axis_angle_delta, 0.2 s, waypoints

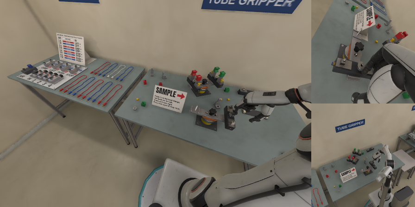R 512 -158 149, -2 -6 -100, 34 94 -6, 35, tips 21 28 177, 20 107 178, 9 61 105, -14 57 94, -30 56 84. Base. Camera 14 184 643, 61 25 -76, 38 -93 0

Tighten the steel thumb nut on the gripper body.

position: -2.0 0.3 -0.1; rotation: -0.34 0.64 0.69 0.4; gripper: 3.3; thumb: 0.0 0.0 0.0; index: 0.2 -0.4 0.0; middle: 0.0 0.0 0.0; ring: 0.0 0.0 0.0; little: 0.0 0.0 0.0
base: 0.0 0.0 0.0
